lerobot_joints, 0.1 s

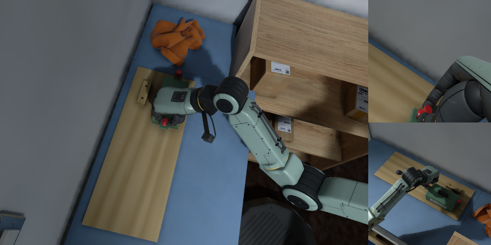R joints -13 32 91 12 -84 -16, 733 209 953, 7 3 -100, 85 52 8, 1, tips 21 40 148, 22 66 151, 8 54 76, -13 51 67. Torso joints 626. Camera 518 455 1684, 21 -36 -91, -65 -74 14
{"j1.pos": -12.7, "j2.pos": 32.3, "j3.pos": 91.1, "j4.pos": 11.7, "j5.pos": -83.6, "j6.pos": -16.3, "grip.pos": 1, "thumb_x.pos": 20.7, "thumb_y.pos": 40.1, "thumb_z.pos": 148.3, "index_x.pos": 21.8, "index_y.pos": 66.3, "index_z.pos": 150.6, "middle_x.pos": 8.1, "middle_y.pos": 53.7, "middle_z.pos": 75.7, "ring_x.pos": -13.5, "ring_y.pos": 51.4, "ring_z.pos": 67.4, "t1.pos": 625.7}

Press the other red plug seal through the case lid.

{"j1.pos": -12.7, "j2.pos": 32.3, "j3.pos": 90.9, "j4.pos": 11.7, "j5.pos": -83.4, "j6.pos": -16.3, "grip.pos": 0, "thumb_x.pos": 23.9, "thumb_y.pos": 55.0, "thumb_z.pos": 144.0, "index_x.pos": 23.9, "index_y.pos": 51.2, "index_z.pos": 145.1, "middle_x.pos": 8.1, "middle_y.pos": 53.9, "middle_z.pos": 76.4, "ring_x.pos": -13.4, "ring_y.pos": 50.6, "ring_z.pos": 67.9, "t1.pos": 625.6}
